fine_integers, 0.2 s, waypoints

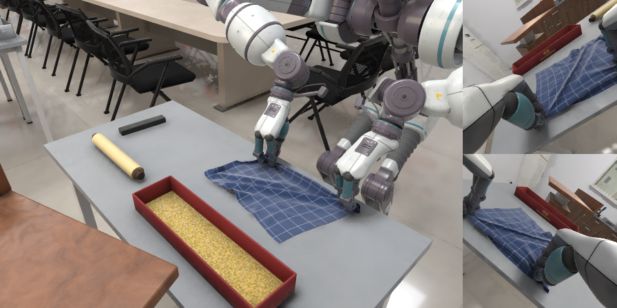R 683 19 801, 1 0 -100, 98 18 1, 0, tips 21 46 154, 30 61 155, 6 59 154. L 676 261 808, 0 0 -100, -100 0 0, 0, tips 19 -49 154, 29 -63 155, 5 -60 154. Base. Camera 1303 581 1363, -54 -64 -55, -76 65 -2
68326,1887,80136,20136,24055,133,0,2065,4561,15437,2963,6149,15453,576,5946,15409,67629,26117,80782,22198,-22203,-14,0,1940,-4860,15402,2868,-6310,15499,538,-6031,15411,0,0,0

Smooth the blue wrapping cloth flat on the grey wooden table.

68437,1816,79532,20109,24000,171,0,2471,7871,14077,2876,4135,14584,655,5122,14961,67704,26125,80737,22195,-22196,-25,0,2516,-8084,14055,2804,-4213,14539,686,-5222,14979,9,13,1
